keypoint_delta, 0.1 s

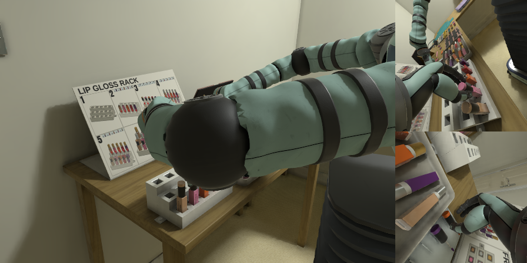R -8 423 917, -28 93 25, -66 0 -75, 25, tips 13 21 105, 18 58 105, 3 59 105. L -11 363 609, 1 100 -1, -48 0 -88, 24, tips 13 -21 105, 18 -57 105, 4 -58 106. Base. Camera 466, 0 37 93, 100 0 0

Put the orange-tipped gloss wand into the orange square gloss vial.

R500500500497500496503500503t500500500i500500500m500500500 L499496500502500503498500495t500500500i500500500m500500500
